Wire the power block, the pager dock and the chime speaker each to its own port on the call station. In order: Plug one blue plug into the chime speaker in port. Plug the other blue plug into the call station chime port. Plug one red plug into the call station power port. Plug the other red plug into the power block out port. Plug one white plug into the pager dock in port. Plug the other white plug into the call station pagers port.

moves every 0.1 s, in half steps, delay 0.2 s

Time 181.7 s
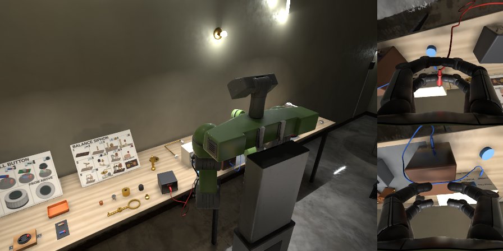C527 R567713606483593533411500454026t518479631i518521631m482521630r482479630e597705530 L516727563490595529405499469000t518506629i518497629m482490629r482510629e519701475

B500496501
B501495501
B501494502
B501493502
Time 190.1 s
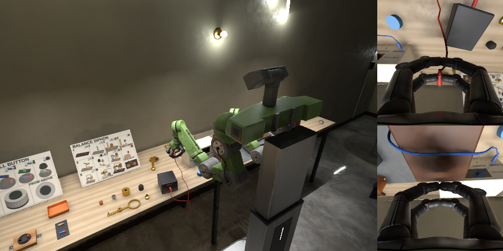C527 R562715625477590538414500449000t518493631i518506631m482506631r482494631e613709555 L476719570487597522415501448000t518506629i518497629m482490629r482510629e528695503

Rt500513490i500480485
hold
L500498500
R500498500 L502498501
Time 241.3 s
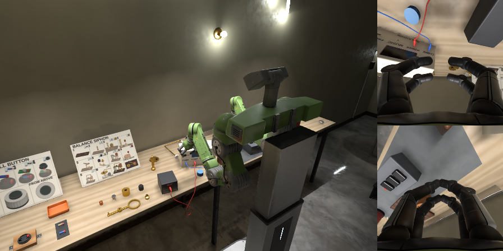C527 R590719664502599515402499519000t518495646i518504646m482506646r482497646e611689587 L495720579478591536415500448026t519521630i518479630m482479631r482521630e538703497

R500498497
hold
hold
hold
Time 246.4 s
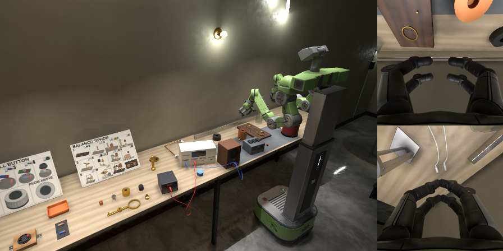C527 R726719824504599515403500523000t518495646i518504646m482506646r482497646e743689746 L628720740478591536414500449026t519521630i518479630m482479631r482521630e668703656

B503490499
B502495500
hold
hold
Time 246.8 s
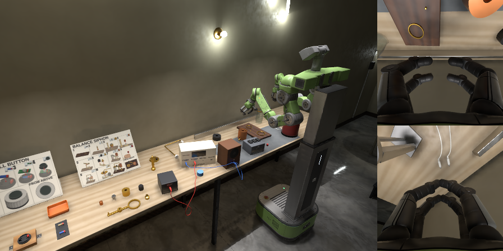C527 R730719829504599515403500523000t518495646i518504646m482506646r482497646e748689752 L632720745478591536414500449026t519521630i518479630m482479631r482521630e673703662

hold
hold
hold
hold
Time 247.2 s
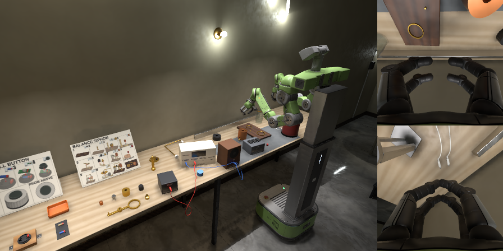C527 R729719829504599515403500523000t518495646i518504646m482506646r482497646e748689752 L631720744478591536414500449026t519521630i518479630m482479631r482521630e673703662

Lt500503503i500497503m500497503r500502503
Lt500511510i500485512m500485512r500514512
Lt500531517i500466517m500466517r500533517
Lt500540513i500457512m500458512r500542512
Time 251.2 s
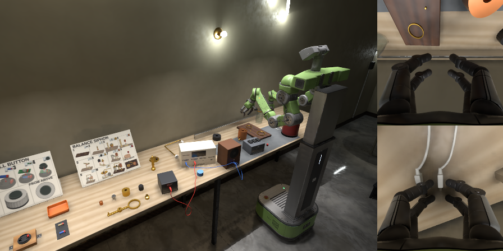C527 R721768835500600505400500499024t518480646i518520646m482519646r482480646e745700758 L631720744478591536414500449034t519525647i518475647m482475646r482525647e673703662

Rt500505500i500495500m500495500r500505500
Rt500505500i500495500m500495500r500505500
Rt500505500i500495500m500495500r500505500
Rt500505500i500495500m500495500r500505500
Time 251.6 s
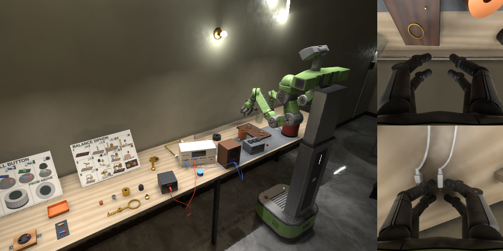C527 R720768835500600505400500499014t518485647i518515647m482515647r482485647e745700758 L631720744478591536414500449034t519525647i518475647m482475646r482525647e673703662

Rt500505500i500495500m500495500r500505500
Rt500500499i500499500m500495500r500505500
R501496498t500499499m500495500r500506500 L505498506502502494500
R500488500t500507497i500491496m500493497r500507497 L513496520508504486500
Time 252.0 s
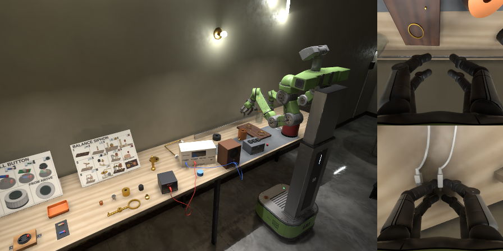C527 R720768835500600505400500499007t518489647i518512648m482509647r482490647e745700758 L631720744478591536414500449034t519525647i518475647m482475646r482525647e673703662

R500472500t500516494i500479490m500482490r500518490 L523494542516506469500
R500454500t500523488i500468482m500472481r500528481 L535494567522510451500
R496434495t500524487i500465479m500470480r500530480 L545494587527514441500
R490418487499498502500r500529481 L549494597529516435500
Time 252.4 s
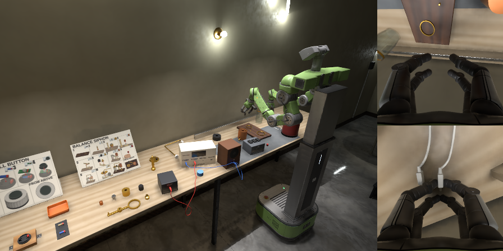C527 R721764835500600505400500499005t518491646i518512647m482505646r482494646e745700758 L635719752494590543414517452034t519525647i518475647m482475646r482525647e671702664

R479410474498494506500m500471481 L558492586530518430500
R466404462497490508500 L570490563529518429500
R457404450496488509500t500522488 L587490534526518429500
R453404442495488514500 L601492509524518428500
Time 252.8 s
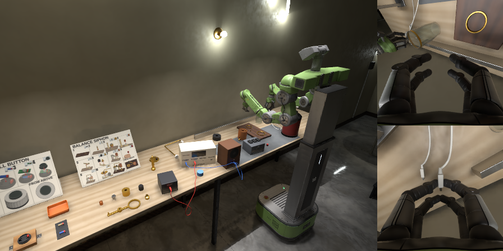C527 R716744831496600505400496495004t518492646i518511647m482505645r482495645e744697756 L650718772546568558433569473034t519525647i518475647m482475646r482525647e663699675

R453406439495488514500 L602496497521516436500
R451410438493486512500 L596500500516512449500
R444428435493486512500 L580504508511508466500
R436450429492486511500 L558508516506504482500
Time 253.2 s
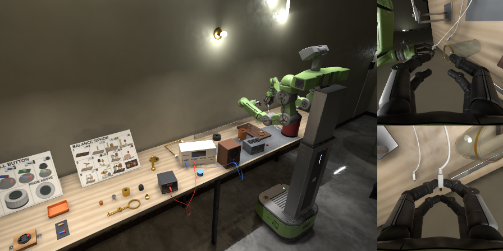C527 R707727820487599503402488488004t518492646i518511647m482505645r482495645e743694752 L669716774573536558464593488034t519525647i518475647m482475646r482525647e664703673

R431472423492486511500 L536508515
R429490418493486512500 L517504508501502498500
R440498430494488511500
R461500448495492506500
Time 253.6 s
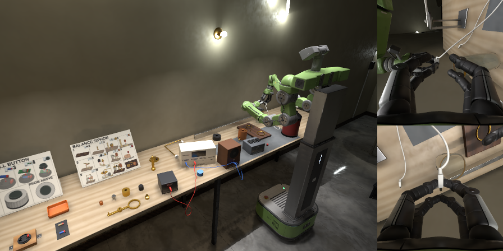C527 R694718805479598497405479479004t518492646i518511647m482505645r482495645e740690747 L680717777578525557475597492034t519525647i518475647m482475646r482525647e667706673

R482498471496496505500
R494498488
hold
R501500498
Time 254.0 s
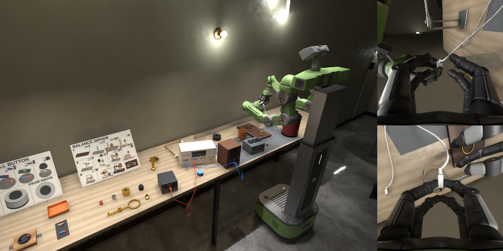C527 R686718796475597494407474475004t518492646i518511647m482505645r482495645e738692742 L680717777579524557475597493034t519525647i518475647m482475646r482525647e667706673

Re506460489
Re506460489
Re506458489
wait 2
L512502507t500501500i500499500m500499500r500501500
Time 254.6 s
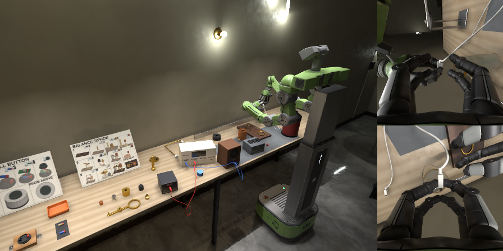C527 R686718796475596493407474475004t518492646i518511647m482505645r482495645e738693742 L680717777579525557475597493034t519525647i518475647m482475646r482525647e667706673

L524506515i500498500r500502500
L532508521t500501500
L532508524i500499500r500501500
L528506519
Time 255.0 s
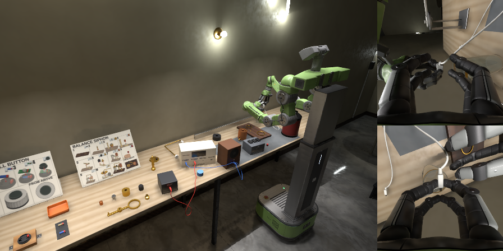C527 R686718796475596493407474475004t518492646i518511647m482505645r482495645e738693742 L683718779579525557475597493036t519526647i518474647m482474646r482526647e667706674

L519504512
L509502504
hold
L501500498
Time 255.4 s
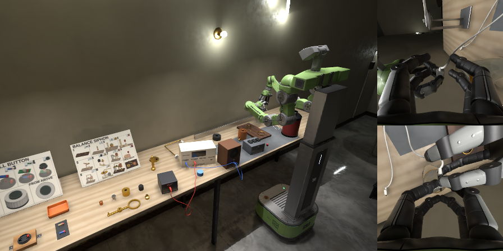C527 R686718796475596493407474475004t518492646i518511647m482505645r482495645e738693742 L688720783579525557475597493037t519526647i518473647m482474646r482527647e668707676

L501498498
hold
Lt499501500
hold
Lt500496500i500504500m500503500r500496500
Li500505500m500504500r500495500
Lt501495500i500505500m500504500r500495500
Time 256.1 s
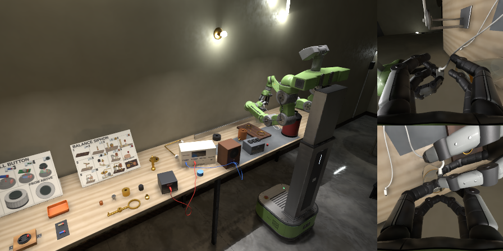C527 R686718796475596493407474475004t518492646i518511647m482505645r482495645e738693742 L689720784579525557475597493037t518527647i518474647m482474646r482526647e668707676

Lt500495500i500505500m500504500r500495500
Lt500495500i500505500m500504500r500495500
Lt500495500i500505500m500504500r500495500
Lt500495500i500505500m500504500r500495500
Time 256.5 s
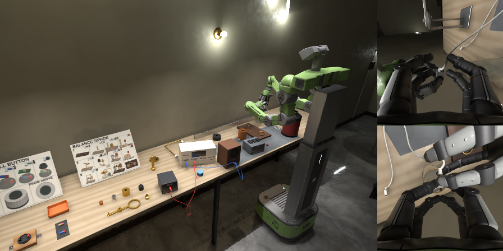C527 R686718796475596493407474475004t518492646i518511647m482505645r482495645e738693742 L689720784579525557475597493024t519520647i518480647m482479646r482520647e668707676

Lt500495500i500505500m500504500r500495500
Lt500495500i500505500m500504500r500494500
Lt500495500i500505500m500504500r500500499
Lt500494500i500505500m500499500r500500499
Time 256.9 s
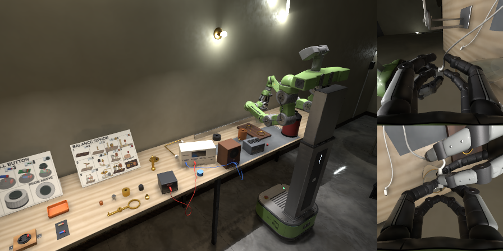C527 R686718796475596493407474475004t518492646i518511647m482505645r482495645e738692742 L689720784579525557475597493013t519514647i518486647m482483646r482515647e668707676

Lt500494500i500505500m500499500
Lt500494500i500505500
Lt500494500i500505500
Lt500493499i500506500
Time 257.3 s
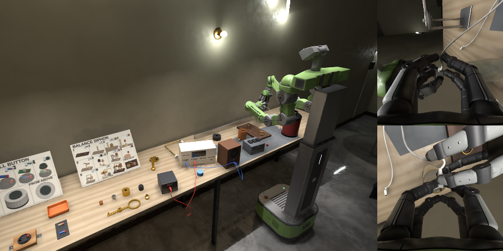C527 R686718796475596493407474475004t518492646i518511647m482505645r482495645e738692742 L689720784579525557475597493000t519508647i518491647m482483647r482516647e668707676

Li500507499
Li500506498m500503499r500497499
Lt500485492i500519490m500517493r500483493
Lt500477486i500530481m500528486r500472486
Lt500474484i500535476m500533482r500467482
hold
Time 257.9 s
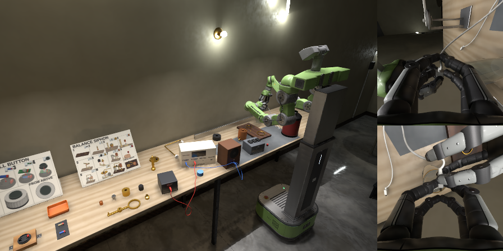C527 R686718796474596493407474475004t518492646i518511647m482505645r482495645e738692742 L689720784579525557475597493000t519504647i518494647m482485646r482514646e668707676

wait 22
Rt500516493i500474487m500479488r500521488
Rt500505498i500492497m500493497r500507497
Rt500499500i500501500m500501500r500499500
Ri500501500m500501500r500499500
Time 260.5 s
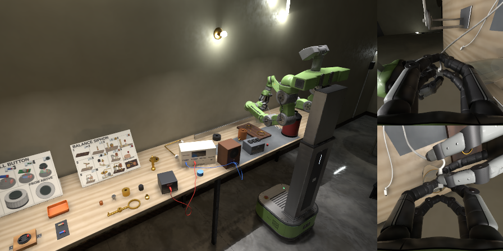C527 R686718796474596493407474475005t518491647i518512647m482505646r482494646e738692742 L689720784579525557475597493000t519503647i518495647m482486646r482513646e668707676

Rt500498500i500501500m500501500r500499500
Rt500498499i500501499m500502499r500498499
Rt500493500i500505499m500508500r500493500
Rt500488500i500512499m500514500r500487500
Rt500485501i500516500m500518501r500482501
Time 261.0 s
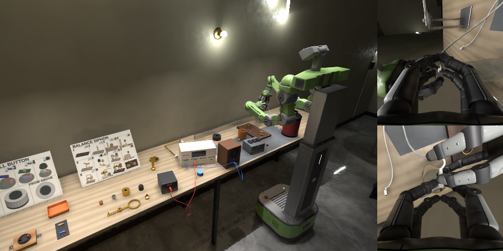C527 R686718796475596493407474475011t518488646i518515647m482508645r482492645e738692742 L689720784579525557475597493000t519503647i518495647m482486646r482513646e668707676

Rt500487500i500513500m500517501r500483501
Ri500507500
hold
hold
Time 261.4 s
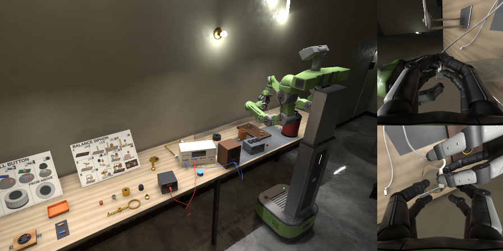C527 R686718796475596493407474475043t518471647i518530646m482527647r482473647e738693742 L689720784579525557475597493000t519503647i518495647m482486646r482513646e668707676

hold
R501496498
R502488501
R502474507
R508458516 L501498498499498504500
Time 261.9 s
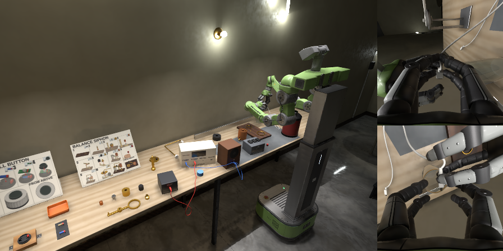C527 R686717797474596493407474475046t518469646i518531646m482531647r482470647e738692742 L689720784579525557475597493000t519503647i518495647m482486646r482513646e668707676

R515452526501500498500 L501498496499498512500
R531472536502504494500e508446516 L503494492493494530500e501500498
R546502545503508492500 L504492491487490548500
R561536551504510491500 L507492488478484566500
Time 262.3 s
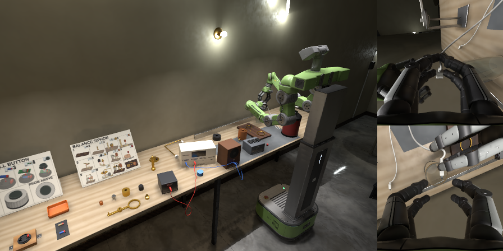C527 R688710801475597493407475475046t518469646i518531646m482531647r482470647e738685744 L688720783576530557469595491000t519503647i518495647m482486646r482513646e669707676

R573562556507512488500 L508492486474482578500
R579572558507514488500 L507490488470480583500
R580576560507516488500 L506492489467480583500
R580576563506516485500 L506492489464480581500
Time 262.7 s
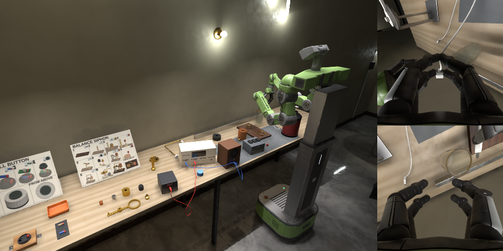C527 R704721814484599498403484483046t518469646i518531646m482531647r482470647e743686749 L689720780538575555426560469000t519503647i518495647m482486646r482513646e675701675

R579574562506514485500 L504494491466482572500
R575574557505514486500 L504496491473488555500
R569574552505514486500 L505496494479492537500
R554572541506510489500 L502496494488496519500e515472516
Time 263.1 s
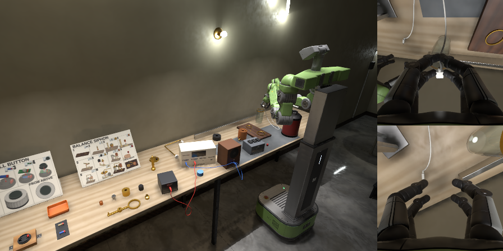C527 R719735826492600502401493492046t518469646i518531646m482531647r482470647e746691753 L688720779493592539413513452000t519503647i518495647m482486646r482513646e683694683

R539568527506508492500
R520554513
R506534502
R501516498
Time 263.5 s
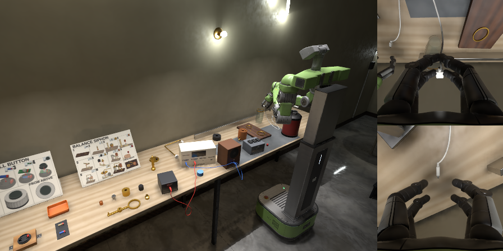C527 R730751835499600504400499499046t518469646i518531646m482531647r482470647e749695757 L688719778480593532414499449000t519503647i518495647m482486646r482513646e687689687

R500506497501500498500
hold
hold
hold
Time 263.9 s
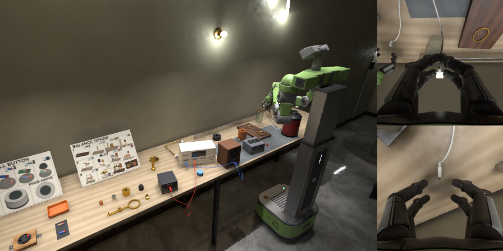C527 R730754835500600505400500499046t518469646i518531646m482531647r482470647e749697757 L688719778481593532414499449000t519503647i518495647m482486646r482513646e687689687

hold
R498496496 L498498496
hold
R498496496 L498498496
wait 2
R501502496m500499500r500501500
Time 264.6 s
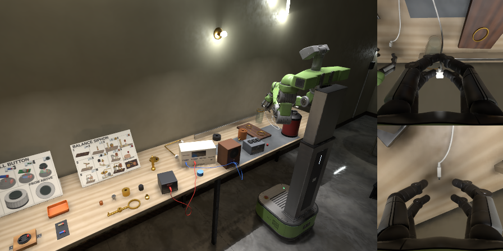C527 R730754835500600505400500499046t518469646i518531646m482531647r482470647e749697757 L688719778481593532414499449000t519503647i518495647m482486646r482513646e687689687

R504518495500502500500t500506500i500494500m500495500r500505500
R505538496t500510500i500490500
R505548496502502501500t500505500i500495500m500495500r500505500
R502546497502502501500t500504500i500495500m500495500r500505500
R501536496t500500501i500499500m500498500r500502500
